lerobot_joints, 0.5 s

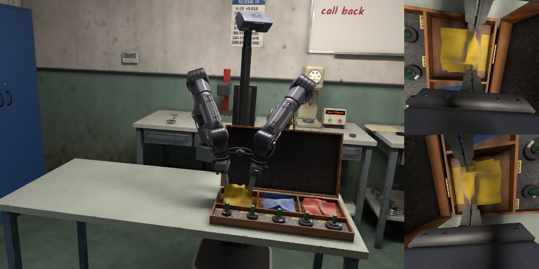R joints -17 55 -1 87 -9 45 -66, 499 -19 76, -7 19 -98, 100 0 -7, 3. L joints 0 51 13 91 -25 47 -62, 497 86 75, -7 -19 -98, -100 0 8, 2. Torso joints 598. Base. Camera 1858 117 636, -95 -18 -24, -19 98 3
{"right_j1.pos": -16.8, "right_j2.pos": 55.0, "right_j3.pos": -1.3, "right_j4.pos": 86.6, "right_j5.pos": -9.0, "right_j6.pos": 45.1, "right_j7.pos": -65.9, "right_grip.pos": 2, "left_j1.pos": 0.1, "left_j2.pos": 51.2, "left_j3.pos": 12.6, "left_j4.pos": 90.9, "left_j5.pos": -25.0, "left_j6.pos": 47.0, "left_j7.pos": -62.2, "left_grip.pos": 2, "t1.pos": 597.5, "forward.pos": 0.0, "left.pos": 0.0, "turn_left.pos": 0.0}

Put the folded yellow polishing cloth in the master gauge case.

{"right_j1.pos": -14.6, "right_j2.pos": 58.6, "right_j3.pos": -0.1, "right_j4.pos": 83.8, "right_j5.pos": -7.5, "right_j6.pos": 49.4, "right_j7.pos": -67.0, "right_grip.pos": 1, "left_j1.pos": 1.0, "left_j2.pos": 55.2, "left_j3.pos": 12.9, "left_j4.pos": 87.6, "left_j5.pos": -23.3, "left_j6.pos": 51.6, "left_j7.pos": -63.2, "left_grip.pos": 0, "t1.pos": 597.5, "forward.pos": 0.0, "left.pos": 0.1, "turn_left.pos": 0.0}
